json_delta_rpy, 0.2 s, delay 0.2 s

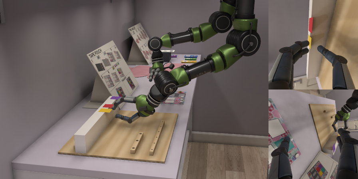R 466 111 87, -25 77 -59, 7 62 78, 126, tips 0 -75 146, 12 74 147, -12 74 147. L 514 446 78, 95 18 -26, -26 -5 -96, 22, tips 0 20 146, 12 -19 147, -12 -19 146. Base. Camera -81 1583 562, 40 -87 -29, -91 -41 -3

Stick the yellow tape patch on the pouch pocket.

{"right": {"position": {"x": 1.8, "y": 0.6, "z": -10.9}, "rotation": {"roll": 0.0, "pitch": 0.1, "yaw": -0.2}}, "left": {"position": {"x": 7.1, "y": 1.7, "z": -0.1}, "grip": 0.06, "thumb": {"thumb_x": 0.0, "thumb_y": -4.2, "thumb_z": 0.0}, "index": {"index_x": 0.0, "index_y": 3.9, "index_z": 0.1}, "middle": {"middle_x": 0.0, "middle_y": 3.1, "middle_z": 0.0}}}
